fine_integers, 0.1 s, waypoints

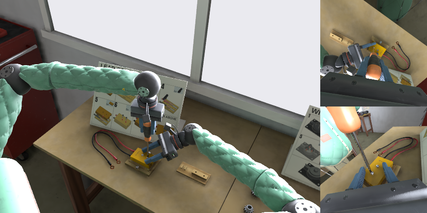R 581 -214 913, -39 83 -40, 91 42 0, 50. L 576 -223 1068, -1 1 -100, 3 100 1, 29. Base. Camera -182 -423 1858, 74 15 -65, 21 -98 1
58149,-21411,91272,-11048,-17341,-7267,4976,57605,-22278,106816,-533,-31325,-128,2919,0,0,0

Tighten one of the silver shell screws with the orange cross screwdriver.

58017,-21466,91077,-11219,-17369,-7299,4974,57613,-22331,106908,4270,-31069,-96,1958,-20,-49,-2
